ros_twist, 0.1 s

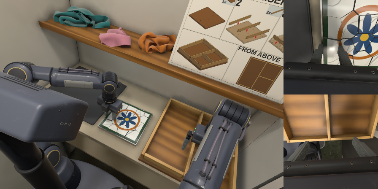R 279 -362 173, 0 0 -100, 0 -100 0, 110. L 361 63 31, 0 0 -100, -7 -100 0, 39. Base. Camera -87 -225 717, 68 21 -70, 41 -91 12

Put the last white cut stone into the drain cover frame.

right_twist: {linear: {x: 0.000, y: 0.000, z: 0.000}, angular: {x: 0.00, y: 0.00, z: 0.00}}
right_gripper: {position: 0.110}
left_twist: {linear: {x: 0.000, y: 0.000, z: 0.000}, angular: {x: 0.00, y: 0.00, z: 0.00}}
left_gripper: {position: 0.052}
cmd_vel: {linear: {x: 0.000, y: 0.000}, angular: {z: 0.00}}
